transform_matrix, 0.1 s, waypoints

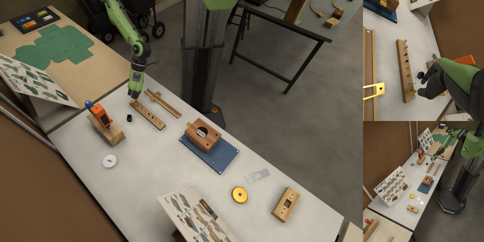R 264 -413 99, -14 -32 -94, 98 -16 -10, 6, tips 15 32 125, 16 62 125, 7 44 74, -10 40 66. Base. Camera 902 -268 806, -54 7 -84, 13 99 1
matrix: 0.115 0.983 -0.142 0.264 0.935 -0.156 -0.319 -0.413 -0.336 -0.096 -0.937 0.099; gripper: 0.006; thumb: 0.015 0.032 0.125; index: 0.016 0.062 0.125; middle: 0.007 0.044 0.074; ring: -0.010 0.040 0.066
base: 0.000 0.000 0.000

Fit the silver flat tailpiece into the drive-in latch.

matrix: -0.088 0.992 -0.086 0.270 0.924 0.049 -0.379 -0.413 -0.372 -0.113 -0.921 0.095; index: 0.016 0.062 0.126; middle: 0.007 0.044 0.075
